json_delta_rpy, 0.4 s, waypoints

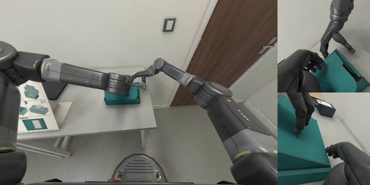R 589 13 902, -18 23 -96, 46 88 12, 96, tips 15 -12 123, 21 106 124, 4 106 125, -12 107 122, -28 104 102. L 481 66 975, 19 1 -98, -98 9 -18, 59, tips 15 -9 124, 21 -83 125, 4 -83 125, -13 -84 122, -27 -86 109. Base. Camera 94 1 1380, 66 1 -75, 1 -100 0

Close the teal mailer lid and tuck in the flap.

{"right": {"position": {"x": 0.0, "y": 0.1, "z": -0.2}, "rotation": {"roll": 0.0, "pitch": 0.0, "yaw": 0.1}, "thumb": {"thumb_x": 0.4, "thumb_y": 0.2, "thumb_z": 0.1}, "index": {"index_x": -0.2, "index_y": -0.7, "index_z": 0.6}, "middle": {"middle_x": 0.1, "middle_y": -0.4, "middle_z": -0.1}, "little": {"little_x": -0.1, "little_y": 0.5, "little_z": 0.0}}, "left": {"position": {"x": 8.0, "y": 0.8, "z": -1.3}, "rotation": {"roll": -0.3, "pitch": -0.5, "yaw": 0.0}, "grip": 0.46, "thumb": {"thumb_x": 0.4, "thumb_y": -5.3, "thumb_z": 0.0}, "index": {"index_x": 0.0, "index_y": 0.4, "index_z": 0.0}, "middle": {"middle_x": 0.0, "middle_y": 0.2, "middle_z": -0.2}, "ring": {"ring_x": 0.0, "ring_y": 0.3, "ring_z": 0.0}, "little": {"little_x": -0.1, "little_y": 0.0, "little_z": 0.0}}}
